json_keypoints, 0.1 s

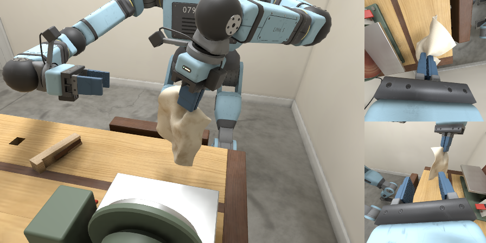R 746 -170 1071, -21 97 -8, 95 22 20, 56. L 785 44 1074, -1 -24 -97, -90 42 -10, 2. Camera 1216 106 1322, -81 -14 -57, -19 98 4
{"right": {"points": [770.9, -287.0, 1080.4, 709.7, -178.4, 1062.9, 782.2, -161.7, 1078.4]}, "left": {"points": [785.9, 72.3, 1190.0, 774.9, 48.2, 1072.5, 794.9, 38.9, 1074.6]}}

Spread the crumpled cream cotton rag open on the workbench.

{"right": {"points": [767.2, -279.0, 1064.7, 712.9, -165.5, 1059.0, 787.3, -154.8, 1070.4]}, "left": {"points": [779.6, 85.1, 1211.5, 768.4, 54.0, 1095.7, 787.6, 48.2, 1097.1]}}
